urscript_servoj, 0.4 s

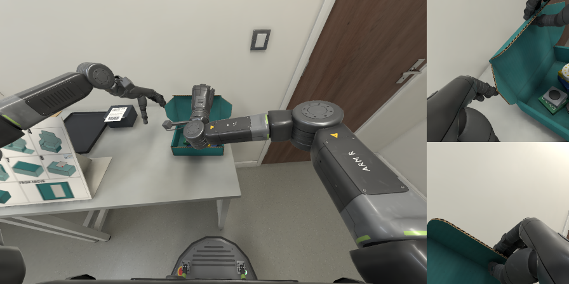R joints 90 6 -105 89 -14 -90 108, 619 59 1080, 90 -2 -44, 44 -6 90, 0, tips 15 38 124, 21 51 124, 4 52 126, -13 53 122, -28 55 109. L joints 95 54 -88 84 99 -55 3, 576 247 1020, -5 -17 -98, -88 47 -3, 96, tips 15 13 123, 21 -101 126, 4 -106 125, -12 -107 122, -28 -104 102. Torso joints 294. Base. Camera 91 3 1383, 67 1 -75, 1 -100 0
servoj([1.5660, 0.0974, -1.8371, 1.5595, -0.2374, -1.5775, 1.8883]) # right
rq_move(255) # right
set_thumb([0.015, 0.038, 0.124]) # right
set_index([0.021, 0.051, 0.124]) # right
set_middle([0.004, 0.052, 0.126]) # right
set_ring([-0.013, 0.053, 0.122]) # right
set_little([-0.028, 0.055, 0.109]) # right
servoj([1.6599, 0.9401, -1.5434, 1.4687, 1.7355, -0.9551, 0.0567]) # left
rq_move(0) # left
set_thumb([0.015, 0.013, 0.123]) # left
set_index([0.021, -0.101, 0.126]) # left
set_middle([0.004, -0.106, 0.125]) # left
set_ring([-0.012, -0.107, 0.122]) # left
set_little([-0.028, -0.104, 0.102]) # left
set_torso([0.294])
set_base([0.000, 0.000, 0.0000])

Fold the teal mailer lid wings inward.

servoj([1.4758, 0.0460, -1.9609, 1.4334, -0.5268, -1.6772, 2.0342]) # right
set_thumb([0.018, 0.052, 0.119]) # right
set_index([0.020, 0.046, 0.122]) # right
set_middle([0.005, 0.045, 0.123]) # right
set_ring([-0.012, 0.047, 0.120]) # right
set_little([-0.028, 0.053, 0.109]) # right
servoj([1.6631, 0.9398, -1.5426, 1.4690, 1.7354, -0.9582, 0.0586]) # left
set_thumb([0.015, 0.012, 0.122]) # left
set_index([0.022, -0.105, 0.124]) # left
set_little([-0.029, -0.105, 0.102]) # left
set_torso([0.293])
set_base([0.000, 0.000, 0.0001])
